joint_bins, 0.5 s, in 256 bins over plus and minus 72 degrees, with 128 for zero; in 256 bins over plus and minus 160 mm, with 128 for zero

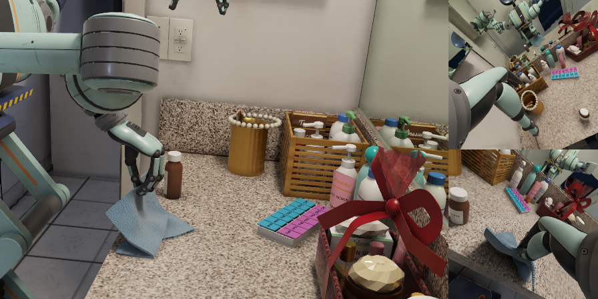R joints 98 14 -110 134 -128 92 -55, 373 5 103, -1 0 -100, 100 0 -1, 0, tips 14 38 125, 21 51 126, 4 52 126, -13 47 122. L joints 3 118 31 120 106 -73 42, 426 329 428, 0 0 -100, -100 0 0, 96, tips 15 12 123, 21 -106 124, 4 -106 125, -13 -107 122. Torso joints 360. Camera 553 -935 514, -3 95 -32, 100 6 8

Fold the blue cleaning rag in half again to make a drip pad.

141 138 145 116 162 118 100 0 128 128 128 128 128 128 128 128 128 128 128 128 128 128 128 128 128 128 128 255 128 128 128 128 128 128 128 128 128 128 128 128 128
